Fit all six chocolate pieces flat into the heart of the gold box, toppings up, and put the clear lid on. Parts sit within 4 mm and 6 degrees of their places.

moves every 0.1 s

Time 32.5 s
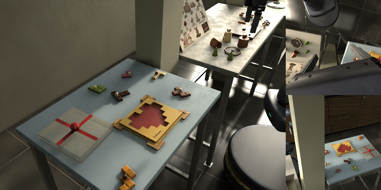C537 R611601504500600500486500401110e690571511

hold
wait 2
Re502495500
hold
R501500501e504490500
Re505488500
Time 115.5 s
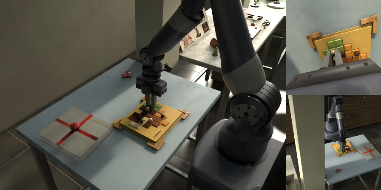C537 R506661445500600500583500444013e541531416

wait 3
R500500500500499500519
hold
R501500500
R501500500
hold
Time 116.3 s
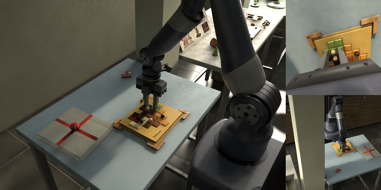C537 R506662445500600499583500445032e541531416

hold
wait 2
R501497500
R501493500
R501487500
R500480500
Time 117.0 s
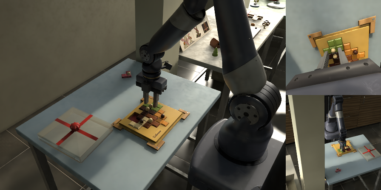C537 R506657445500600500583500445032e543530415

R500480500
R501487500
R501494500
R501497500
hold
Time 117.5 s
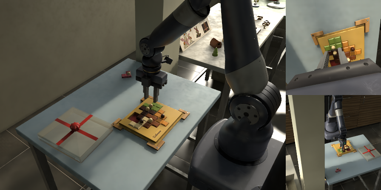C537 R506652445500600500583500445032e547528412

hold
R499500504500499500500
R497499509500497500500
R494498516500495500500
R492498522500492500500
R489498530500489500500
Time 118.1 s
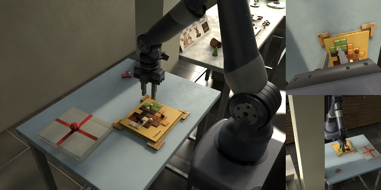C537 R504652450500600499586500450032e545529415

R487497535500488500500
R486497537500487500500
R485497538501486501500
R484497538501486501500
R485498537500487500500
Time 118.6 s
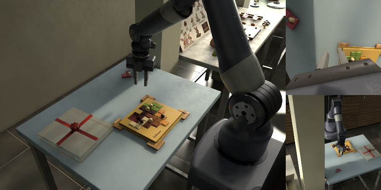C537 R495650471500600500597500475032e540536425

R486500537500487500500
R486503537501487500500
R486505537501488500500
R485506537500487500500
R486506537500487501500
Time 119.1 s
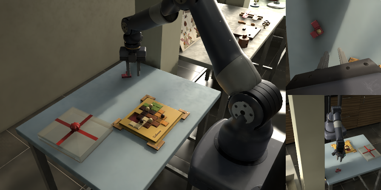C537 R487652492501600499600499499032e533549438

R487505535501488501500
R489504530501490500500
R491503522500493500500
R495502514500495501500
R498500508
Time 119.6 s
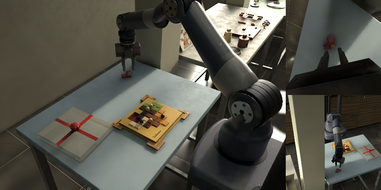C537 R481655506500600499599500516032e529561447

R499499503501499500500
hold
hold
hold
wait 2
R501501500
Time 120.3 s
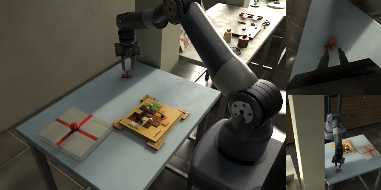C537 R481655507500600500599500517032e529561447

R501502501
R501505501
R501507501
R501509501
R501510501
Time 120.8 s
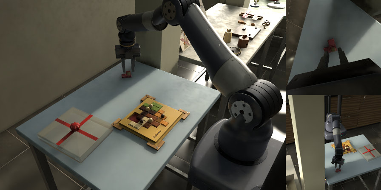C537 R481658508500600500599500517032e528563448

R500509500
R500507500
R500504500
R501502499
hold
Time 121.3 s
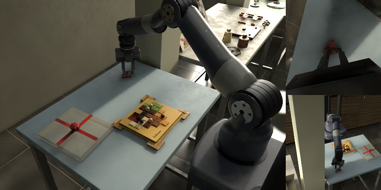C537 R481662508500600500599500517032e527565449

hold
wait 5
R501499499500500500495
hold
R501499499500500500495
hold
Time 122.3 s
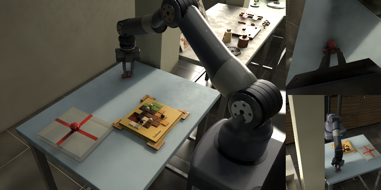C537 R481662508500600500599500517023e527565449

R500500500500500500495
hold
R501499499500500501495
hold
R501499500500500500496
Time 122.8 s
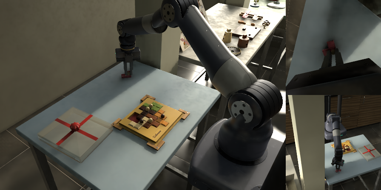C537 R481662508500600500599500517014e528565449

hold
R500499499500500500496
R501499499
hold
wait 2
R500494499500502500500
